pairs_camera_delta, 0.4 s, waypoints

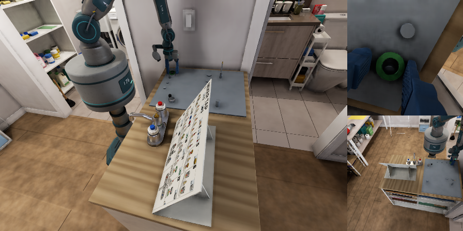R -31 -306 1157, 1 71 71, -99 -7 9, 47. Base. Camera 615, -8 -71 -70

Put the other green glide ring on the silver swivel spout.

position x=+1 y=+4 z=+3
